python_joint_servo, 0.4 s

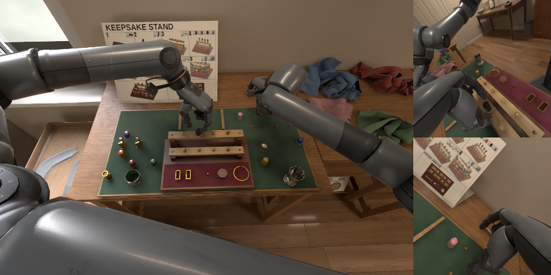R joints 49 38 -62 94 34 -59 47, 637 -39 98, 0 0 -100, 93 36 0, 49, tips 17 2 124, 28 91 125, 6 44 75, -13 41 67. L joints 54 70 -61 116 111 -62 -39, 452 132 142, -21 5 -98, -1 100 5, 16, tips 17 -24 123, 25 -68 124, 6 -43 75, -13 -40 66. Torso joints 675. Base. Head 14 58. Camera 118 16 635, 51 13 -85, 24 -97 0
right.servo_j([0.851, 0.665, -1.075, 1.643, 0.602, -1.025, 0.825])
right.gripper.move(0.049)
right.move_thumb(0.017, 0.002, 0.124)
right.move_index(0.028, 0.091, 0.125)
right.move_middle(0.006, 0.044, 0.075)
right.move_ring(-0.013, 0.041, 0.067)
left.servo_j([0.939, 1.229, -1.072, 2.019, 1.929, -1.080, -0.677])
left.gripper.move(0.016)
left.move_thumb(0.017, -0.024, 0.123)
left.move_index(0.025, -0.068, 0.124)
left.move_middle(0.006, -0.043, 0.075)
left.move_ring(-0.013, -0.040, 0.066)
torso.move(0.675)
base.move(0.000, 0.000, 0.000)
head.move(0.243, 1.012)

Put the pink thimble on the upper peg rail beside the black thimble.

right.servo_j([0.842, 0.573, -1.114, 1.592, 0.520, -1.026, 0.881])
right.gripper.move(0.023)
right.move_thumb(0.017, 0.022, 0.124)
right.move_index(0.026, 0.076, 0.125)
right.move_middle(0.006, 0.044, 0.076)
left.servo_j([0.836, 1.459, -1.003, 2.056, 2.054, -1.037, -0.872])
left.move_thumb(0.017, -0.023, 0.123)
left.move_index(0.025, -0.069, 0.124)
left.move_middle(0.006, -0.043, 0.074)
